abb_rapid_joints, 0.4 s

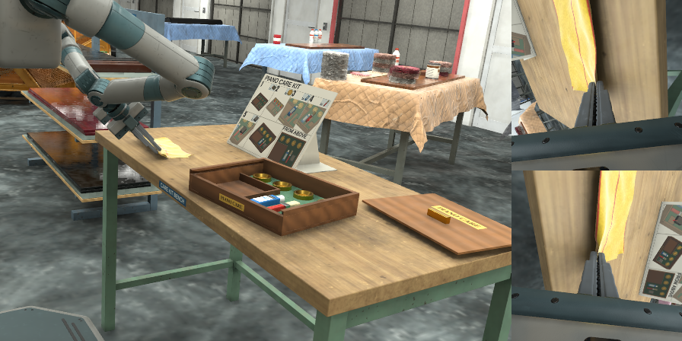R joints 64 4 -120 119 18 -108 42, 464 20 30, 69 -7 -72, 71 -12 70, 2. L joints 54 52 -108 133 -5 -77 8, 486 224 30, 69 -7 -72, -72 7 -69, 2. Torso joints 843. Base. Camera -317 -1676 526, 55 79 -28, 83 -55 9
T_ROB_R: MoveAbsJ [64.2,4.2,-119.7,118.5,18.1,-107.6,42.3], vmax, fine, tool0;
T_ROB_R: g_MoveTo 2.3;
T_ROB_L: MoveAbsJ [53.8,52.1,-108.3,133.2,-5.4,-76.9,7.9], vmax, fine, tool0;
T_ROB_L: g_MoveTo 2.4;
Set_torso [842.9];
Set_base [0.0,0.0,0.0];

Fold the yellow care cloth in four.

T_ROB_R: MoveAbsJ [63.7,3.7,-120.6,118.4,16.9,-108.6,42.9], vmax, fine, tool0;
T_ROB_R: g_MoveTo 0.0;
T_ROB_L: MoveAbsJ [52.5,52.2,-108.6,133.2,-8.3,-77.3,8.6], vmax, fine, tool0;
T_ROB_L: g_MoveTo 0.0;
Set_base [0.0,0.2,0.0];
